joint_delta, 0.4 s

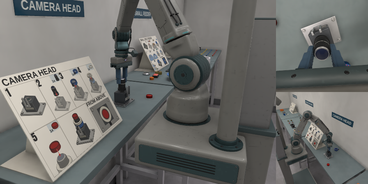R joints 10 25 -28 116 17 43 147, 430 -239 118, 0 0 -100, 26 96 0, 35. Torso joints 555. Base. Camera -62 771 409, 35 -89 -30, -93 -37 1

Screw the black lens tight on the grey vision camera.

R518496522500486496422512 B500500500
